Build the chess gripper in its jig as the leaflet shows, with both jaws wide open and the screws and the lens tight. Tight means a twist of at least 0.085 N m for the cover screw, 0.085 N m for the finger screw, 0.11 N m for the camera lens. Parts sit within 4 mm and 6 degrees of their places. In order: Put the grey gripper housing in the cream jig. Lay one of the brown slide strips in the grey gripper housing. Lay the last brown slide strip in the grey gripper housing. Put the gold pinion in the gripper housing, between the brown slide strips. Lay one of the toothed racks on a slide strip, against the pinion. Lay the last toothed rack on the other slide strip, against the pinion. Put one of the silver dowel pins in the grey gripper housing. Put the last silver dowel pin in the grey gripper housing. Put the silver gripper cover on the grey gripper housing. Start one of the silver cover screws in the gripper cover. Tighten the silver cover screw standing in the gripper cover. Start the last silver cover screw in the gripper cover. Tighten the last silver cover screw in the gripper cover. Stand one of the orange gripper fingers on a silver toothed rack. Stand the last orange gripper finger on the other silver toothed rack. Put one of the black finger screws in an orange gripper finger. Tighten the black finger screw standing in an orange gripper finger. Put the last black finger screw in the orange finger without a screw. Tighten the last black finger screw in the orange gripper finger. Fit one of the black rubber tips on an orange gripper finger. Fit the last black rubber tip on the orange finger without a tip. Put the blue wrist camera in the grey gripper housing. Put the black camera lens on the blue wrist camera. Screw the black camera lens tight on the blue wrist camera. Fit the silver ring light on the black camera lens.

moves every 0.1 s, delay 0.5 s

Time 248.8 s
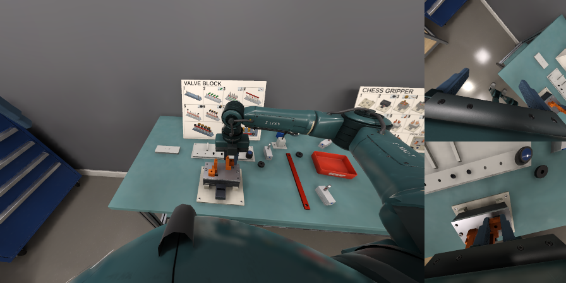C545 R516618338504600492600496494022e585560317 L381553306487596523587500549110e375505220 E490545

hold
R501500499500500499500
hold
hold
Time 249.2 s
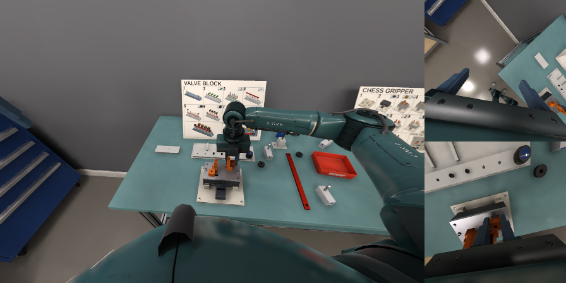C545 R517618337504600492600496494022e586560317 L381553306487596523587500549110e375505220 E490545

hold
R500500499501500501500
R501500499503500503500
R501502499504499504500
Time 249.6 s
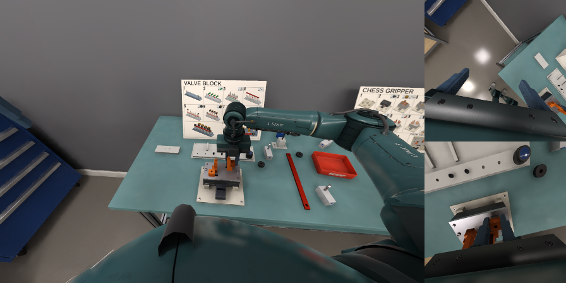C545 R517618337504600493600496494022e587560317 L381553306487596523587500549110e375505220 E490545

R501503499503499503500
R501505499502500502500
R501507500
R500507500
R500506500
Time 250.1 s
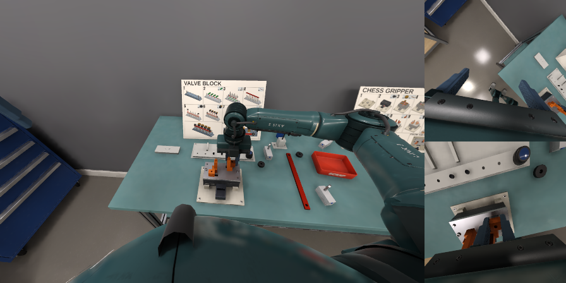C545 R517618337503600495600497493022e588560316 L381553306487596523587500549110e375505220 E490545

R500504500
R500502500
hold
hold
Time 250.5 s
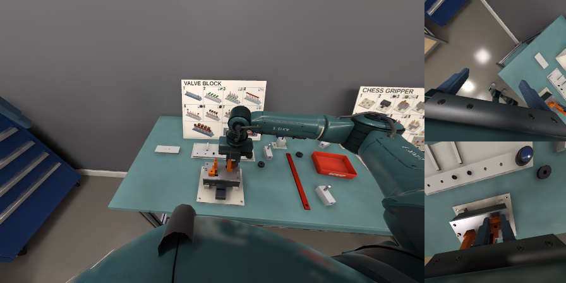C545 R517620337498600499600502494022e590561315 L381553306487596523587500549110e375505220 E490545

hold
hold
R500500500
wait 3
R500500500500500500514
R500500500500500500509
hold
hold
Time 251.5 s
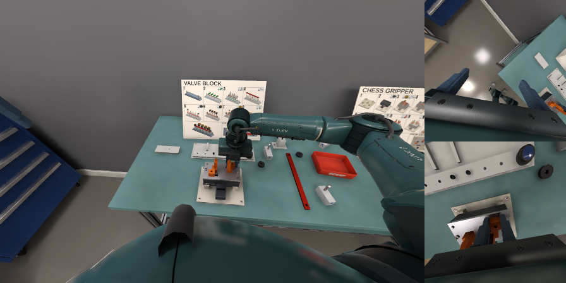C545 R517621337499600499600501494022e590561315 L381553306487596523587500549110e375505220 E490545

hold
hold
hold
hold
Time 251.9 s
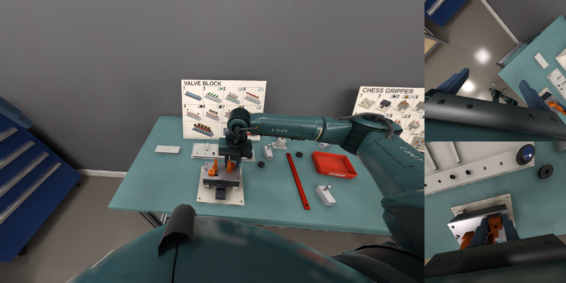C545 R517621337499600499600501494031e590561315 L381553306487596523587500549110e375505220 E490545

R500497500
R500493500
R500484500
R499476501
R499470501
R499468501500500500497
R498473503500501500507
R496479507500501500490
R494487510500501500496
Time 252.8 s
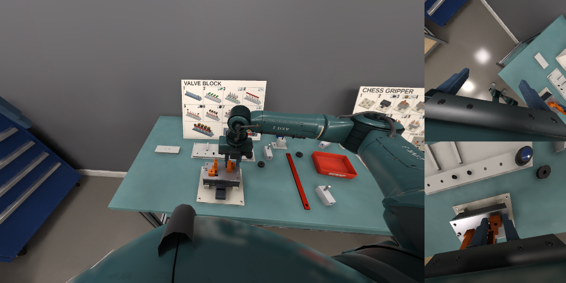C545 R517619337499600499600501494031e590560315 L381553306487596523587500549110e375505220 E490545

R492493511500502500493
R491498513500503500500
R490503516500503500500
R488510519500503500500
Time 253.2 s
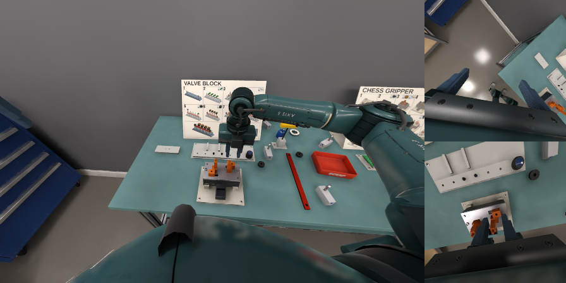C545 R517605338498600499600502493028e590555316 L381553306487596523587500549110e375505220 E490545

R486517522500504500500
R484522524500504500500
R483525525501505500503
R484529522501504500500
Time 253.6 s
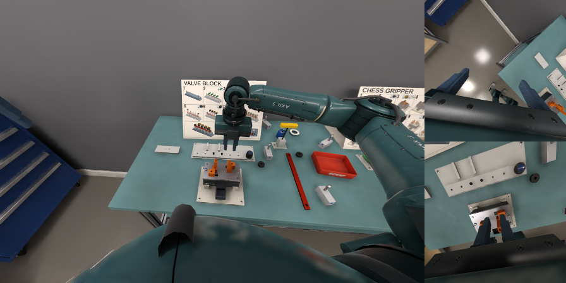C545 R513601343498600499599502490021e586553318 L381553306487596523587500549110e375505220 E490545

R486532520501503500496
R488532517501503500500
R489529515501503500500
R492521510
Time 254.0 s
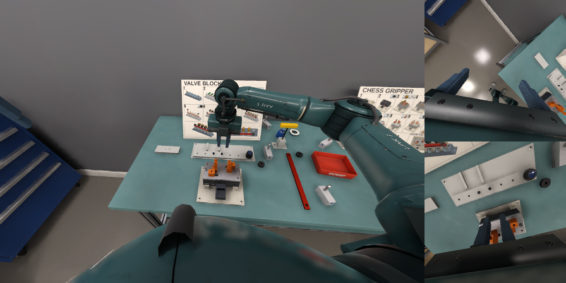C545 R508607351498600499599501485021e577556321 L381553306487596523587500549110e375505220 E490545

R496513506
R498506502
hold
R500500500
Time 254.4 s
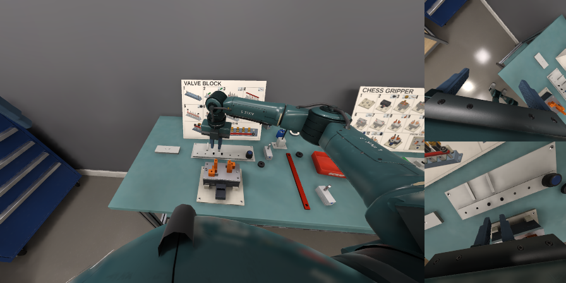C545 R501621361499600499598501479020e567561322 L381553306487596523587500549110e375505220 E490545

hold
hold
hold
hold
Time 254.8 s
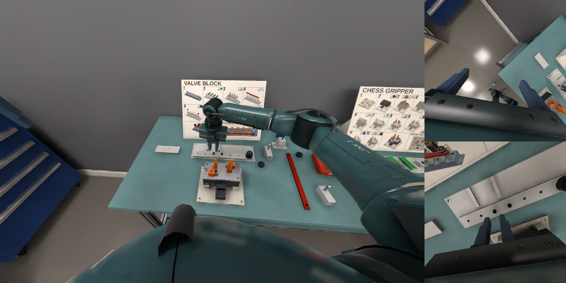C545 R499627364499600500597501478020e562564322 L381553306487596523587500549110e375505220 E490545

R500502500
R500506501
R501511501
R501515501500501501500
R501515501
R501514501
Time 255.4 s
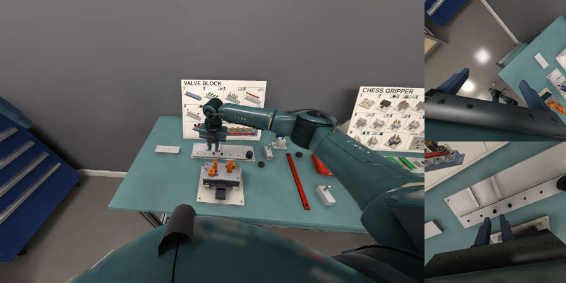C545 R499627364499600500597501478020e563564322 L381553306487596523587500549110e375505220 E490545

R500510501
R500505500
R500502500
hold
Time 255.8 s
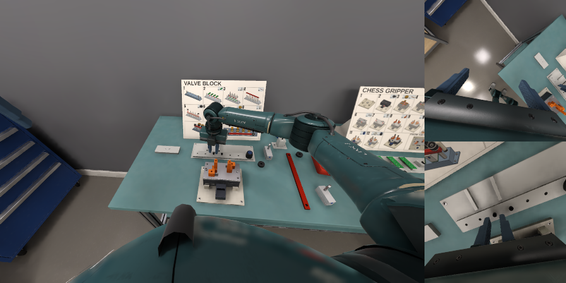C545 R499633364498600500597502477020e562565322 L381553306487596523587500549110e375505220 E490545

hold
R500500500500500500480
hold
hold
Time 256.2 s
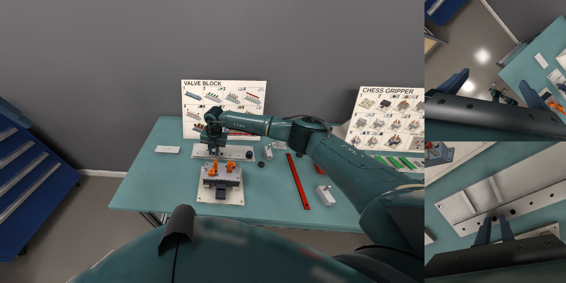C545 R499636364498600500597502477020e561567321 L381553306487596523587500549110e375505220 E490545

hold
hold
hold
R500497500
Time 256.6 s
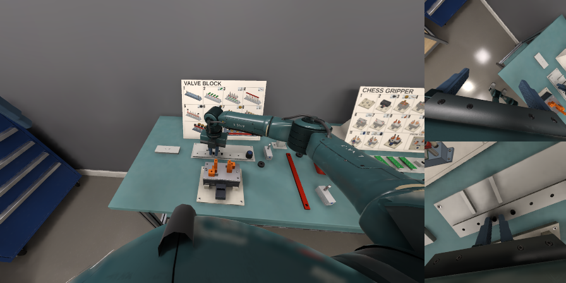C545 R499636364498600500597502477012e561568321 L381553306487596523587500549110e375505220 E490545

R500493500
R500486499
R500479498499499500500
R500467493499497500500
R499458488500495500500
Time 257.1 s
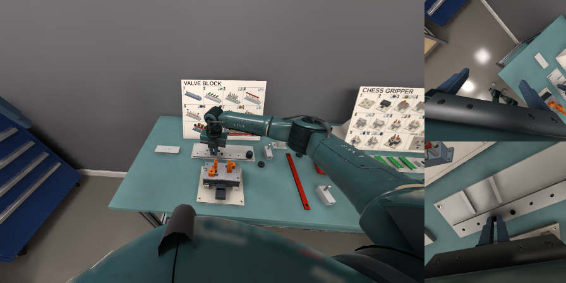C545 R499636364498600500597502477009e561568321 L381553306487596523587500549110e375505220 E490545

R499452485500494499500
R500452482499493499500
R500459478499491500500
R499468473500489500500
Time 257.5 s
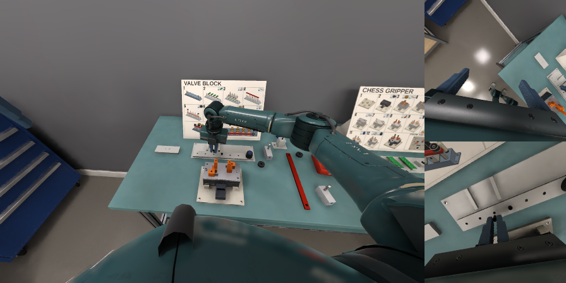C545 R499631364498600500597502477009e563565322 L381553306487596523587500549110e375505220 E490545

R498479467500487500500
R497488462499484500500
R497495461499484500500
R496498462499484500500
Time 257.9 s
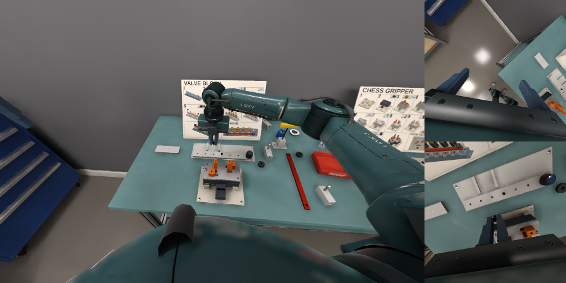C545 R499611358499600500599501486009e567556323 L381553306487596523587500549110e375505220 E490545

R497502466499486499500
R498505471500489500500
R499510480500493500500
R500515490
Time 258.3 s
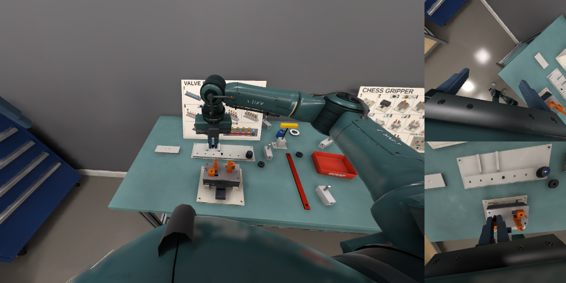C545 R498601344498600499600502506009e572552323 L381553306487596523587500549110e375505220 E490545

R501519497499499500500
R501521499
R501517500
R501511501
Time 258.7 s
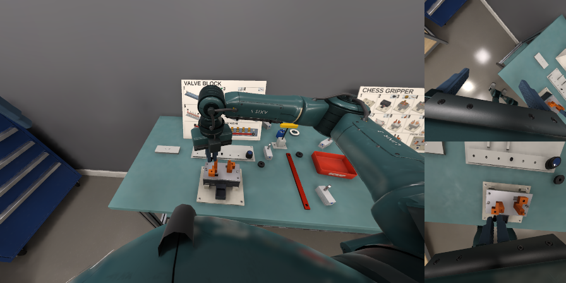C545 R497602327499600499596502528009e573553323 L381553306487596523587500549110e375505220 E490545

R500506501
R500502500
hold
hold
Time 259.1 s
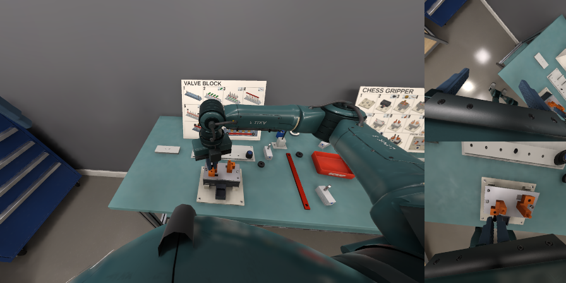C545 R497610326499600498596502529009e573557322 L381553306487596523587500549110e375505220 E490545

hold
hold
hold
hold
R500501500
